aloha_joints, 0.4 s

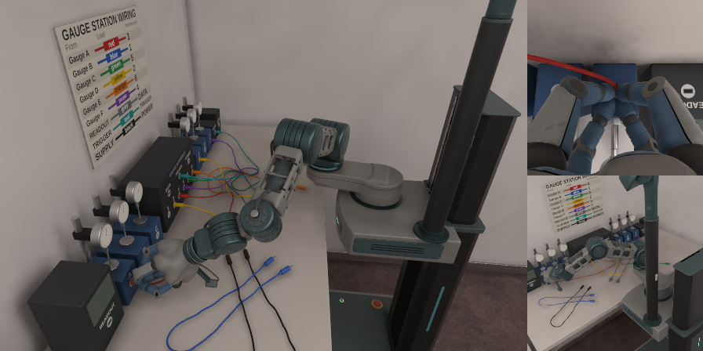R joints 11 -82 60 67 53 18 -9, 642 399 922, 80 1 -60, 41 71 57, 5, tips 0 -14 156, 13 0 156, 0 11 156, -10 0 155. Torso joints 591. Base. Camera 287 956 1566, 11 -85 -52, -99 -13 0
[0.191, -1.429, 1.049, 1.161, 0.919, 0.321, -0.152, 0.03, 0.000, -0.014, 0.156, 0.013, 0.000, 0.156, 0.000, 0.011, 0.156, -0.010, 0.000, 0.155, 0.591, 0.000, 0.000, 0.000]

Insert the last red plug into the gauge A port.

[0.189, -1.449, 1.037, 1.176, 0.944, 0.324, -0.141, 0.19, 0.000, -0.025, 0.158, 0.027, 0.000, 0.158, 0.000, 0.024, 0.157, -0.024, 0.000, 0.157, 0.591, 0.000, 0.000, -0.002]
